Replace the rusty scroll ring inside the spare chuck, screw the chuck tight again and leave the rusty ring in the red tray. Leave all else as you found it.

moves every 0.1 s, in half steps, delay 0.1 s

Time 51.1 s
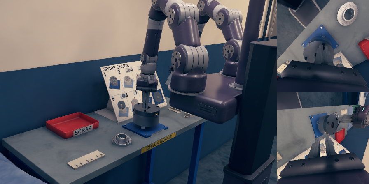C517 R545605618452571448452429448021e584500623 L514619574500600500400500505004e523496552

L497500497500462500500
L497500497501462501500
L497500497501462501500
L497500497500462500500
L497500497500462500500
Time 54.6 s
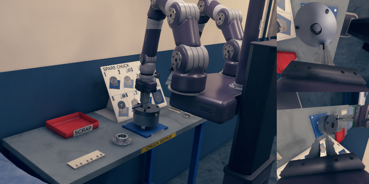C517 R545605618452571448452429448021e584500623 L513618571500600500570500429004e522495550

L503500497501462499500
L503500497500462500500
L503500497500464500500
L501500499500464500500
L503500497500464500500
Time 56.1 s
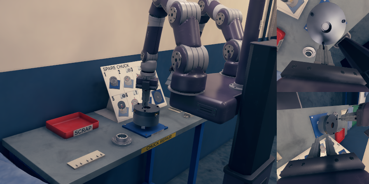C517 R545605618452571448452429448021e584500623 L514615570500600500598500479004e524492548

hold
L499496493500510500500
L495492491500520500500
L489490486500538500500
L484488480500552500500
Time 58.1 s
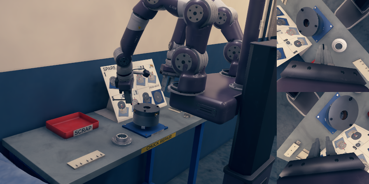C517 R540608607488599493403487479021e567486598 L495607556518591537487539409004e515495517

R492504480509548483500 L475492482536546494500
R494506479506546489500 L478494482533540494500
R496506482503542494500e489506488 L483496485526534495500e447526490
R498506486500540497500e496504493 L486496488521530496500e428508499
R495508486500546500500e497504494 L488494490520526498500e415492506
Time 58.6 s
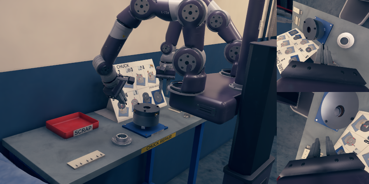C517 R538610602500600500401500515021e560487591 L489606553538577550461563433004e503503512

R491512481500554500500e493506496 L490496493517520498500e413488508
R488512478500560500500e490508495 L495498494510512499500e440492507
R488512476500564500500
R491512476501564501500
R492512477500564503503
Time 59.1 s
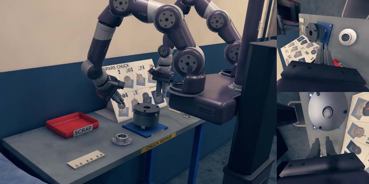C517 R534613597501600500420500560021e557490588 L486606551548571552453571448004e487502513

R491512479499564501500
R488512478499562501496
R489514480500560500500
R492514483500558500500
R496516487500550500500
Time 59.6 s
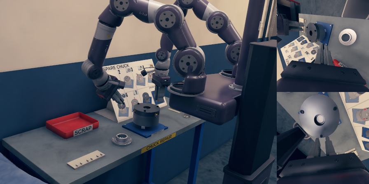C517 R531617592500600500465500594020e553493585 L486606551547571552452571447004e487502513

R499518493501542501500
R503516497500532503500
R503508500499522501500
R503502500500512500500
hold
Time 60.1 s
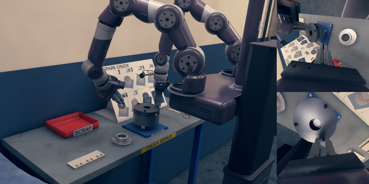C517 R530621590500600500500500600020e550497584 L486605551547571552452571447004e487502513

hold
hold
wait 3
R506500503 L504498502
L506498503
hold
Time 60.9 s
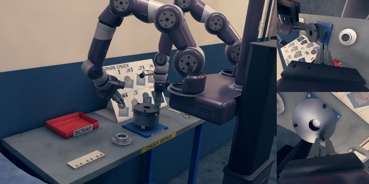C517 R530621590500600500501500600020e550497584 L486605551547571552453571447004e487502513

hold
hold
R503502500500500500503
R504506502
R504508502500500500494
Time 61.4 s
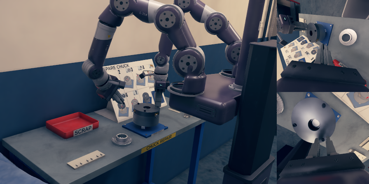C517 R531622590500600500501500600023e550497585 L486605551547571552452571447004e487502513

R504506502
R504506502
R504504502
R503502500
hold
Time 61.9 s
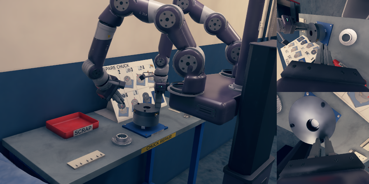C517 R531624591501600500501500600017e549499585 L486605551547571552452571447004e487502513

R503500500499500501483
hold
hold
hold
hold
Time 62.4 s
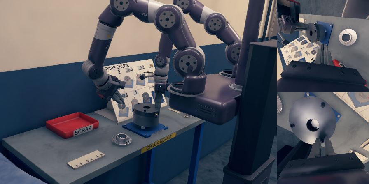C517 R531624590500600500501500600011e549499586 L486606551547571552453571447004e487502513

hold
hold
hold
R501500501501484501500
R501498501501464501500
R503498500500430500500
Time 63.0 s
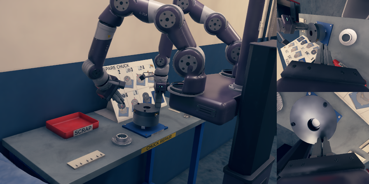C517 R531624590500600500494500600009e549499585 L486605551547571552452571447004e487502513

R503498500500402500500
R503498500500388500500
R503498500500386500500
R503498500500384500500
R503498500500384500500
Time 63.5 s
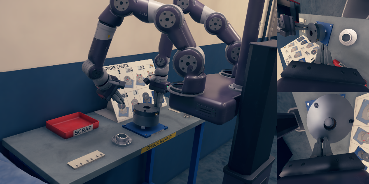C517 R531623590500600500418500557009e549499585 L486606551547571552452571447004e487502513

R504498502500384500500
R504498502500384500500
R504500502500384500500
R504500502500384500500
R504500499500384500500
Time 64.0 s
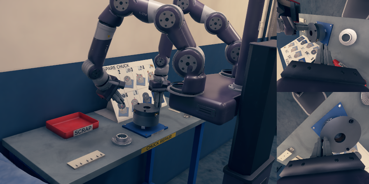C517 R531623590500600500410500457009e549499585 L486605551547571552453571447004e487502513

R506500500500384500500
R506500500501384499500
R506500500501386499500
R507500502500384500500
R507500502499384499500
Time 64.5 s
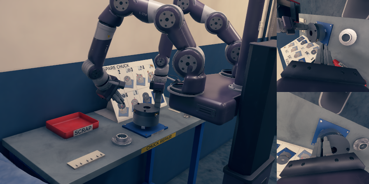C517 R531623590500600500492500400009e549499585 L486606551547571552453571448004e487502513

R507500502501384499500
R507500502501384499500
R506500503500384500500
R506500503500386500500
R506500503501386499500
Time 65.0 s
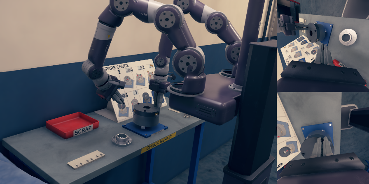C517 R531623590500600499583500444009e549499585 L486606551547571552453571447004e487502513

R506500503501384499500
R506500503500384500500
R506500503500384500500
R504500504500384500500e493500501 Le501500499
R504500504500390500500
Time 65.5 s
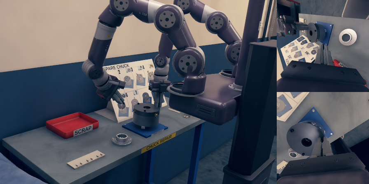C517 R531623590500600500590500544008e550499585 L486606551547571552453571447004e487502514

R504500502501416501500
R504500502501446501500
R504500502500474500500
hold
hold
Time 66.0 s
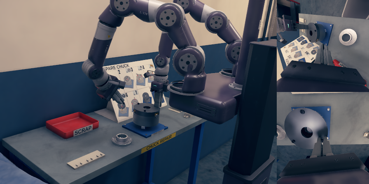C517 R531623590500600500554500584008e549499585 L486606551547571552452571447004e487502513

hold
R504500502500502500515
R504500502500502500509
hold
hold
L503498500
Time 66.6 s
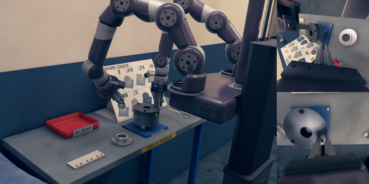C517 R531624590500600500554500584017e549499585 L486605551547571552452571447004e487502513

hold
hold
hold
R503498500500516500500
R503498500500536500500
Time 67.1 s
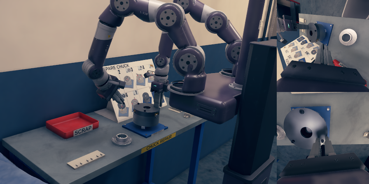C517 R531624590500600500555500584017e549499585 L486605551547571552452571447004e487502513

R501500501500568500500
R501500501501598501500
R503498500500612500500
R501498499500616500500
R503498500500616500500
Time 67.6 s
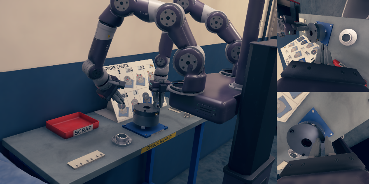C517 R531623591500600500597500523017e549499585 L486605551547571552453571447004e487502513

R503500500500616500500
R503498500500616500500
R503498500500616500500
R503498500500616500500
R503498500500616500500
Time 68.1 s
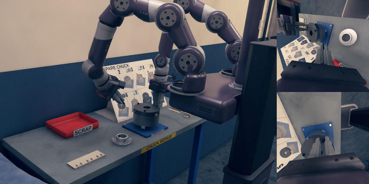C517 R531623591500600500568500427017e549499585 L486605551547571552452571447004e487502513

R503498500500616500500
R503500500500616500500
R503500500500616500500
R503498500500616500500
R503498500500616500500
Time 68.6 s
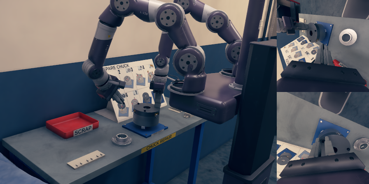C517 R531624591500600500471500404017e549499585 L486605551547571552452571447004e487502513

R503498500500616500500
R503498500500616500500
R503498500501616501500
R504498499501616501500
R504500499499616501500
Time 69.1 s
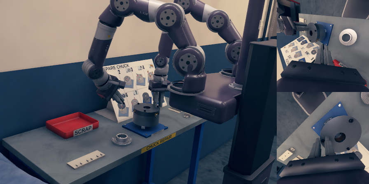C517 R531623591500600501403501478017e549499585 L486605551547571552453571447004e487502513

R503500500499614501500
R501498501500614500500
R503498500500616500500
R503498500501616501500
R503498500501616501500
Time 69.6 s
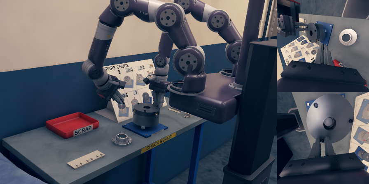C517 R531623591500600500432501573017e550499585 L486605551547571552453571447004e487502513

R503498500500610500500
R501498499500584500500
R501498499500554500500
R501498499500526500500
hold
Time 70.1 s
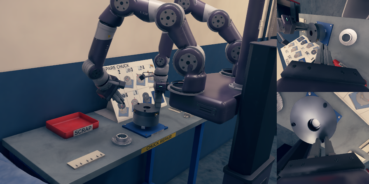C517 R531623590500600500500500600017e550499585 L486605551547571552452571447004e487502513

hold
R503500500501500501483
hold
R503498500500500500500
hold
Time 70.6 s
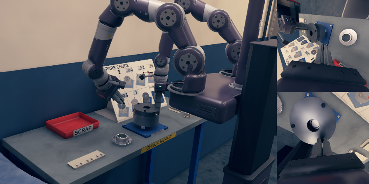C517 R531623590500600500502500600009e550499585 L486605551547571552452571447004e487502513

R503498500500496500500
R503498500500484500500
R503498500500466500500
R503498500500432500500
R503498500500402500500
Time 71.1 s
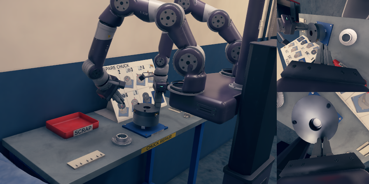C517 R531623590500600500484500599009e550499585 L486605551547571552452571447004e487502513

R503498500500388500500
R503498500500384500500
R503498500500384500500
R504500502500384500500
R504500502500384500500
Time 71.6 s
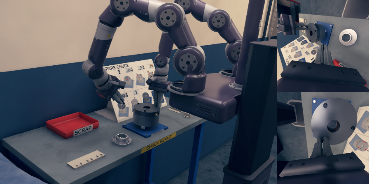C517 R531623590500600500407500538009e550499584 L486605551547571552452571447004e487502513

R504500502500386500500
R503500500499386499500
R503500500499384499500
R503500500500384500500
R503500503500384500500
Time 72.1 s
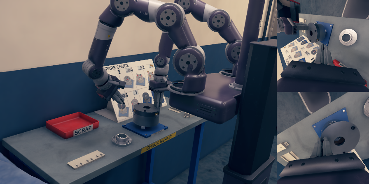C517 R531623590500600500421500439009e550499585 L486605551547571552452571447004e487502514

R503500503500384500500
R503500500500384500500
R503500500500384500500
R503500500500384500500
R503500500500384500500
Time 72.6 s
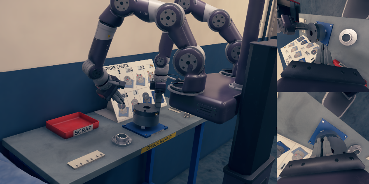C517 R531623590500600500513500401009e550499585 L486605551547571552452571447004e487502514

R503500500500384500500
R503500500500384500500
R503500500500384500500
R503500500500384500500
R503500500500384500500
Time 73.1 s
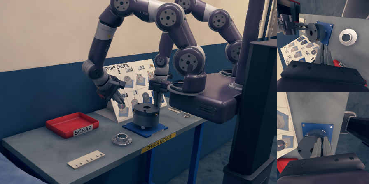C517 R531623590500600500593500462009e550499585 L486605551547571552452571447004e487502513

R503500500500384500500
R504500499500386500500
R504500499500386500500
R504500499500390500500
R504500499500414500500
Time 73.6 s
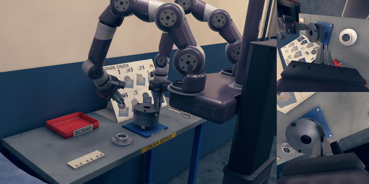C517 R531623590500600501580500560009e550499584 L486606551547571552453571447004e487502513

R504498499500446500515
R504498499499474499508
hold
hold
hold
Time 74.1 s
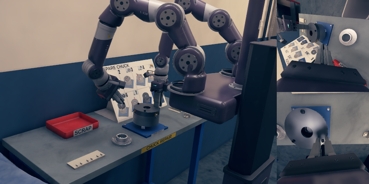C517 R531623590501600500554500584017e550499585 L486605551547571552452571447004e487502513

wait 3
R503500500501516501500
R503500500501536501500
R503500500500568500500
R501498501499598501500
R501498501500612500500
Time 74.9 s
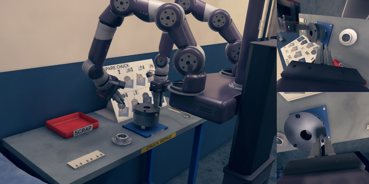C517 R531623590500600500574499567017e550499584 L486605551547571552452571447004e487502513

R501498501500616500500
R503498500500616500500
R503498500501616501500
R503498500500616500500
R503498500500616500500
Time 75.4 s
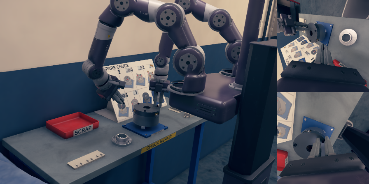C517 R531623590500600500596500471017e551499585 L486605551547571552453571447004e487502513

R503498500500616500500
R504500499500616500500
R504500499500616500500
R503500500500616500500
R503498500500616500500
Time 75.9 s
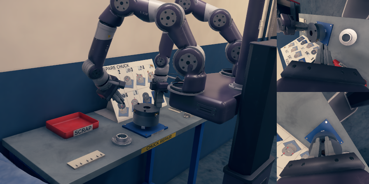C517 R531623590500600500522500403017e551499585 L486605551547571552452571447004e487502513

R503498500500616500500
R503498500500614500500
R503500500500614500500
R503500500501616501500
R503498500501616501500
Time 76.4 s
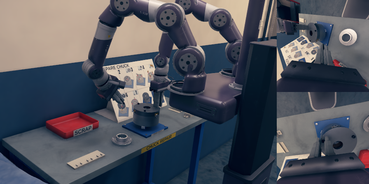C517 R531623590501600500427501431017e551499585 L486605551547571552452571447004e487502513

R503498500499616501500
R503498500499616501500
R503498500500616500500
R503498500500616500500
R501498499501616501500
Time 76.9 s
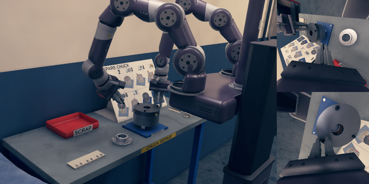C517 R531623590500600500404500529017e551499585 L486605551547571552452571447004e487502513

R503498500501616501500
R503498500500616500500
R503500500500610500500
R503500500500584500500
R503500500500554500500
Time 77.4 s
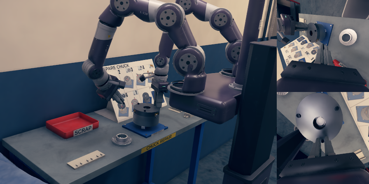C517 R531623590500600500476500597017e551499584 L486605551547571552452571447004e487502513

R503498500500526500500
hold
hold
R503498500501500501483
hold
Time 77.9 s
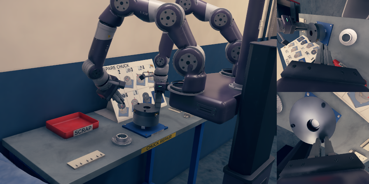C517 R531623590500600500501500600017e551499584 L486605551547571552452571447004e487502513

hold
hold
R503498500500496500500
R503498500500484500500
R504498502500466500500
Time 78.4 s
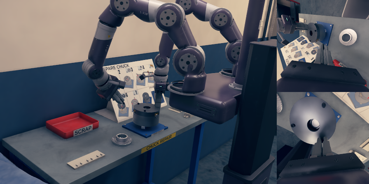C517 R531623590500600500499500600008e551499584 L486605551547571552453571447004e487502513

R504498502500432500500
R503496500500402500500
R503496500500388500500
R503496500500384500500
R503498500500384500500
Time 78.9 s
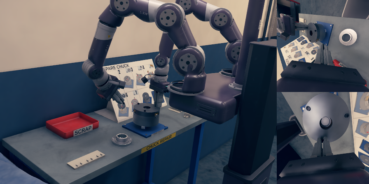C517 R531623590500600500431500573008e551499584 L486605551547571552453571447004e487502513

R501498501499384499500
R503498500499384499500e493498504 Le501502499
R503498500500384500500
R501498501500384500500
R501498501500384500500
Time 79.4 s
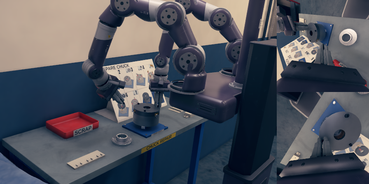C517 R531623590500600500403500476008e550499585 L486605551547571552453571448004e487502513

R501498501500386500500
R503498500500386500500
R503498500500384500500
R503498500500384500500
R503498500500384500500
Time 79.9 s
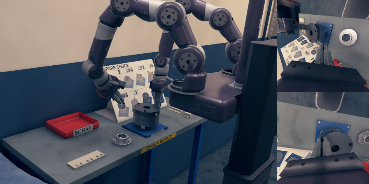C517 R531623590501600500472500404008e551499584 L486605551547571552452571447004e487502513

R503498500500384500500
R503498500500384500500
R503498500500384500500
R503500500500384500500
R503500500500384500500
